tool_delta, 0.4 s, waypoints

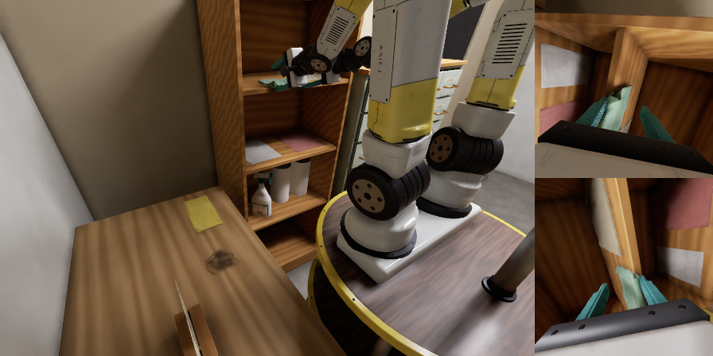R 144 153 999, -64 37 68, 19 93 -32, 63. L 38 151 937, -44 37 81, -19 -93 32, 70. Camera 1363, 1 53 85, 100 -1 0

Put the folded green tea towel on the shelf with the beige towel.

R485501502500496500494 L503499498501496500494
